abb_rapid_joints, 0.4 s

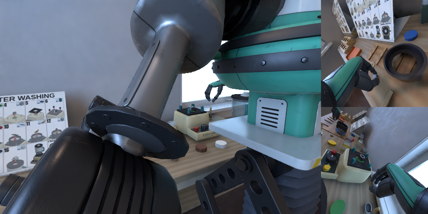R joints -61 139 14 77 -148 -45 -119, 539 -271 150, 12 24 -96, 42 87 26, 10, tips 15 35 124, 21 59 125, 4 60 125, -12 60 122, -27 62 109. L joints -38 32 19 130 1 -82 73, 274 446 48, -1 0 -100, -44 -90 0, 3, tips 15 -35 124, 15 -61 125, 7 -45 62, -10 -42 56, -22 -42 51. Torso joints 337. Base. Camera -214 372 343, 90 -36 -24, -38 -92 -3
T_ROB_R: MoveAbsJ [-61.0,139.3,14.1,77.4,-148.1,-45.2,-119.2], vmax, fine, tool0;
T_ROB_R: g_MoveTo 9.6;
T_ROB_R: Set_thumb [15.2,34.7,124.4];
T_ROB_R: Set_index [20.8,59.0,125.3];
T_ROB_R: Set_middle [3.8,59.6,125.3];
T_ROB_R: Set_ring [-12.3,59.8,122.0];
T_ROB_R: Set_little [-27.2,61.6,109.2];
T_ROB_L: MoveAbsJ [-37.6,32.0,19.2,130.4,1.2,-82.1,72.9], vmax, fine, tool0;
T_ROB_L: g_MoveTo 2.7;
T_ROB_L: Set_thumb [15.0,-35.3,123.8];
T_ROB_L: Set_index [15.5,-60.8,125.2];
T_ROB_L: Set_middle [6.5,-45.1,62.4];
T_ROB_L: Set_ring [-10.3,-42.5,56.0];
T_ROB_L: Set_little [-21.6,-41.5,51.1];
Set_torso [336.7];
Set_base [0.0,0.0,0.0];

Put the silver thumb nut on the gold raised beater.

T_ROB_R: g_MoveTo 9.8;
T_ROB_R: Set_thumb [15.1,34.7,124.5];
T_ROB_R: Set_index [20.8,59.1,125.0];
T_ROB_R: Set_middle [3.8,59.4,125.0];
T_ROB_R: Set_ring [-12.4,59.8,122.1];
T_ROB_R: Set_little [-27.3,61.5,109.2];
T_ROB_L: MoveAbsJ [-37.6,32.2,20.1,131.3,1.9,-83.0,72.3], vmax, fine, tool0;
T_ROB_L: g_MoveTo 0.0;
T_ROB_L: Set_thumb [16.2,-45.7,120.5];
T_ROB_L: Set_index [17.4,-52.0,121.5];
T_ROB_L: Set_middle [6.5,-45.1,62.2];
T_ROB_L: Set_ring [-10.1,-42.0,56.2];
T_ROB_L: Set_little [-21.1,-41.2,51.7];
